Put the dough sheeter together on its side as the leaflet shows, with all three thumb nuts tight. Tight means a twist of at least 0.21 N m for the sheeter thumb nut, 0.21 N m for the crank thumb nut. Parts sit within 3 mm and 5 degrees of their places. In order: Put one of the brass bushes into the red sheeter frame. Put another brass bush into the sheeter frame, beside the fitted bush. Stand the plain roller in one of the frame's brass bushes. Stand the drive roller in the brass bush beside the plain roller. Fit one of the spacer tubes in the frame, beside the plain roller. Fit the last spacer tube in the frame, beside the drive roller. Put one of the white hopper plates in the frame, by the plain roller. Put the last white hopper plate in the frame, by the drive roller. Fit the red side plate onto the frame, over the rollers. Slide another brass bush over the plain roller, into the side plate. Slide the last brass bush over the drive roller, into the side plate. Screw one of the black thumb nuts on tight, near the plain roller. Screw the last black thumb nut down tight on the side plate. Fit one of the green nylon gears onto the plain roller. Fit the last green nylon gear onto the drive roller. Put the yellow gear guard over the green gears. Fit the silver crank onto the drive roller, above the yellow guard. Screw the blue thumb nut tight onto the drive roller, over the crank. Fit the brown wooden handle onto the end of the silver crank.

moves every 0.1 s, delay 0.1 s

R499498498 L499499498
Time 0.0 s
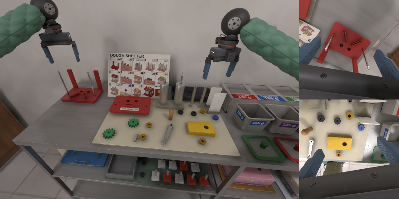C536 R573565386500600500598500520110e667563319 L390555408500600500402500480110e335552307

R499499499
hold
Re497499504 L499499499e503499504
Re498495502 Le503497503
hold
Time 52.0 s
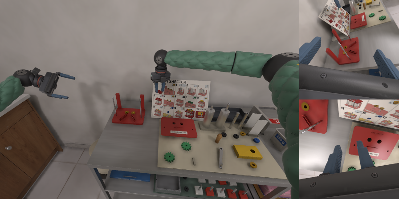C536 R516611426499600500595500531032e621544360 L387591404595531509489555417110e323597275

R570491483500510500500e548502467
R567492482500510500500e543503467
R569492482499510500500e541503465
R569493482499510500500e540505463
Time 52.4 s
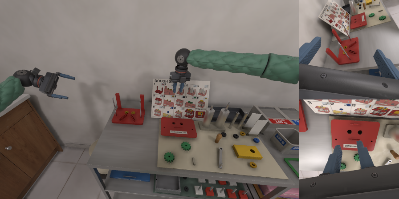C536 R544607419499600501598501517032e643544344 L387591405595531509489555417110e322597275

R568496483499510499500e536505463
R568500483500510499500e534507462
R566508483499509500500e531510462
R564512484500509500500
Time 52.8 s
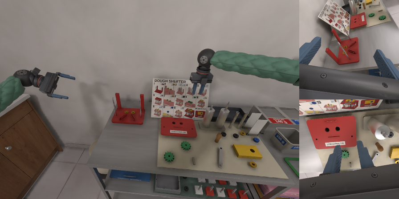C536 R572607413499600500600501503032e661546326 L387591405595531509489555417110e322598276

R556524486500508499500
R544531489500507499500
R527532493
R515527496500502500500
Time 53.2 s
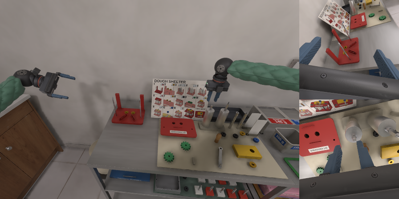C536 R593618409499600500600501492032e672551310 L386591405595531509489555417110e322597276

R504517498500501500500
R500510498
R499504498
R499501498
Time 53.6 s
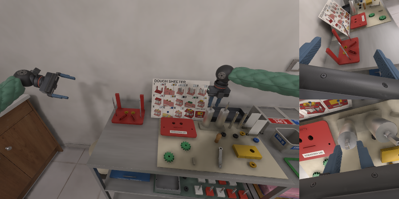C536 R595626408499600500600501491032e674553308 L386591405595531509489555417110e322597276

hold
hold
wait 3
R499498499
hold
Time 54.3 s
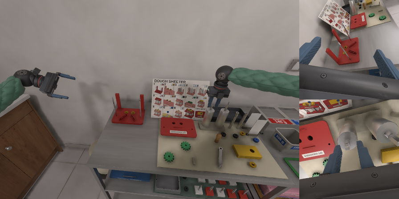C536 R595626408499600500600501491032e674553308 L386591405595531509489555417110e322597276

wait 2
R498500498
R497505498500500499500
R496506497
R497503498
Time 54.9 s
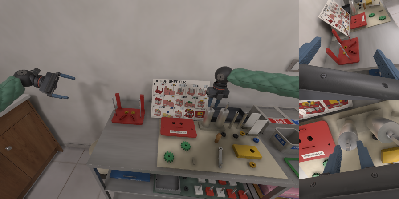C536 R595628408500600500600500491032e673553309 L386591405595531509489555417110e322597276

R499499498500500500468
hold
hold
R499498499
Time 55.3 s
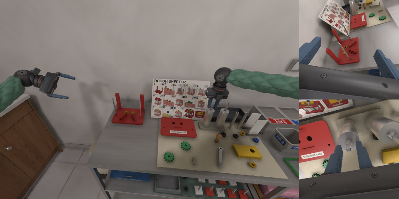C536 R594628407500600500600500491017e673554309 L386591405595531509489555417110e322597276

hold
hold
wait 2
R499487499
R498473499
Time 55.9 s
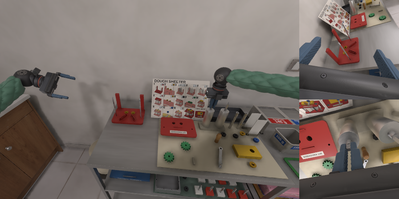C536 R594628407500600500600500491008e673554309 L386591405595531509489555417110e322597276

R491457500501500500500
R481447502
R469448504501498500500e483486527
R460454507e477484535
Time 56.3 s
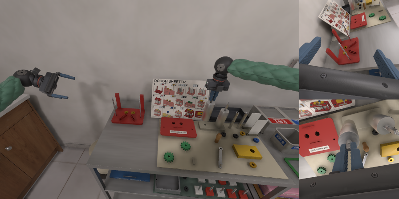C536 R589612408500600500600500491008e672551310 L386591405595531509489555417110e322597276

R453461510501498500500e473485539
R452467511501497500500e471489540
R450471512501497500500e468489541
R448472512501497500500e463485543
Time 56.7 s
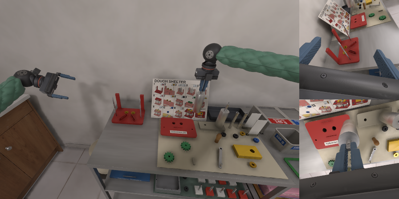C536 R571599413501600500600499495008e664546322 L386592405595531509489555417110e322598276

R448476511500497500500e461487542
R446476511501497500500e460490541
R447477512501497500500e459489539
R448478512501497500500e455489539
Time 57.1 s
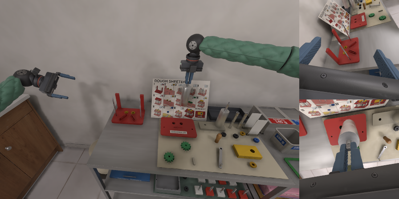C536 R549590418500600500600500499008e651541336 L387592405595531509489555417110e322597275

R450479511500498500500e455490536
R449478510500498500500e454490534
R448478510501497500500e451488533
R447480510501497500500e450490531
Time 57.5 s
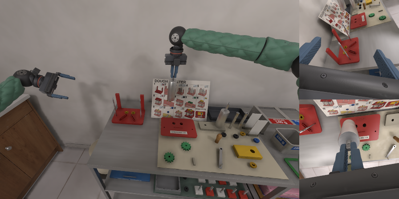C536 R529582423501600500600499503008e636535349 L387592404595531509489555417110e323597275

R446481510500497500500e446492531
R447483511500497500500e445494529
R446486512501497500500e443494527
R445489511501497501500e442496525
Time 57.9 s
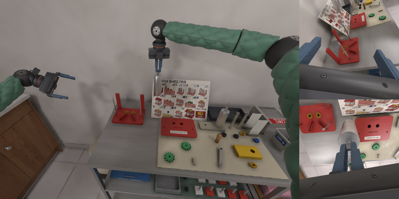C536 R506576428501600500600499507008e617531360 L387592404595531509489555417110e323597275

R446494510500497501500e441498523
R446500510500497500500e439504522
R449508510501497500500e440508520
R451515510501497500500e442511517
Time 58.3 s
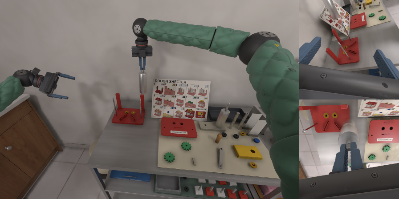C536 R483576432501600500599499512008e597529368 L387592404595531509489555417110e323597275

R456523510500498500500e444515515
R460530509500498500500e448521513
R465538508500498500500e452526511
R471542506500498500500e457528509
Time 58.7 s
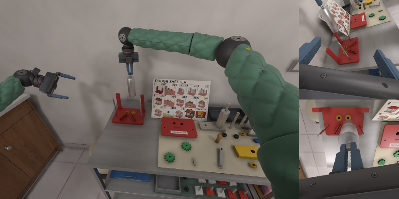C536 R464588437500600500599500515008e578533373 L387592404595531509490555417110e324597275

R478546504e464531507
R484547503500499500500e467530506
R489545502e472529504
R492537502e474525503
